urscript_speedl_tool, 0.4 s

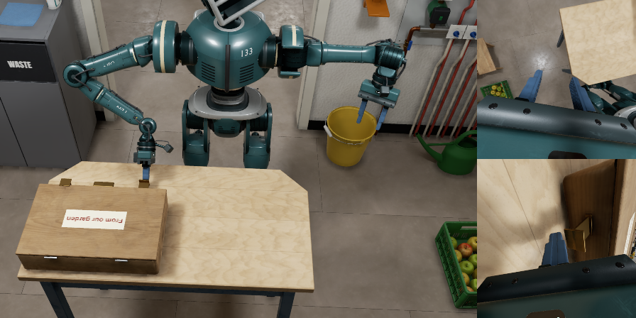R -288 1553 1227, -2 69 -72, -2 -72 -69, 0. L 436 1165 1175, -17 93 -34, -90 0 45, 50. Base. Camera 1586, 2 75 66, 100 -3 0

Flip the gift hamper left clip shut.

speedl(in_tool([0.000, 0.013, -0.008, 0.00, 0.00, 0.00]), a=5) # right
rq_move(255) # right
speedl(in_tool([0.000, 0.000, 0.000, 0.00, 0.00, 0.00]), a=5) # left
rq_move(139) # left
set_base([0.000, 0.000, 0.000])
